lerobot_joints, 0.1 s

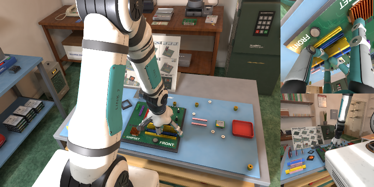R joints 6 25 135 17 5 -22, 483 -40 61, 26 -1 -96, 96 -1 26, 5, tips 0 -9 132, 100 -33 140, 7 10 133, -6 10 133, -88 -29 145. Torso joints 751. Base. Camera -115 -197 792, 70 28 -65, 29 -95 -10
{"j1.pos": 6.3, "j2.pos": 25.2, "j3.pos": 135.1, "j4.pos": 16.9, "j5.pos": 4.6, "j6.pos": -22.4, "grip.pos": 3, "thumb_x.pos": 0.0, "thumb_y.pos": -8.7, "thumb_z.pos": 131.8, "index_x.pos": 100.2, "index_y.pos": -32.9, "index_z.pos": 139.7, "middle_x.pos": 7.0, "middle_y.pos": 9.5, "middle_z.pos": 133.4, "ring_x.pos": -6.4, "ring_y.pos": 9.6, "ring_z.pos": 133.4, "little_x.pos": -88.5, "little_y.pos": -28.6, "little_z.pos": 145.2, "t1.pos": 751.4, "forward.pos": 0.0, "left.pos": 0.0, "turn_left.pos": 0.0}

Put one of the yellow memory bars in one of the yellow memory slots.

{"j1.pos": 6.3, "j2.pos": 25.2, "j3.pos": 134.9, "j4.pos": 15.0, "j5.pos": 5.0, "j6.pos": -20.4, "grip.pos": 0, "thumb_x.pos": 0.0, "thumb_y.pos": -2.5, "thumb_z.pos": 127.4, "index_x.pos": 100.5, "index_y.pos": -32.7, "index_z.pos": 139.9, "middle_x.pos": 2.6, "middle_y.pos": 3.4, "middle_z.pos": 128.2, "ring_x.pos": -2.5, "ring_y.pos": 3.4, "ring_z.pos": 128.3, "little_x.pos": -88.5, "little_y.pos": -28.7, "little_z.pos": 145.1, "t1.pos": 751.2, "forward.pos": 0.0, "left.pos": -0.1, "turn_left.pos": 0.0}
